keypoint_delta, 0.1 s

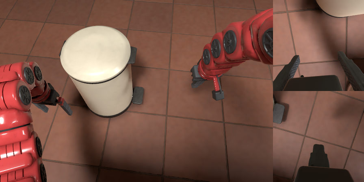R 203 603 339, 0 98 20, 100 -1 7, 0. L -294 639 256, 0 100 0, 99 0 -13, 80. Camera 891, -1 89 46, 100 1 0

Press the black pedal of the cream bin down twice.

R448511503483491527483492533 L500500500500500500500501500
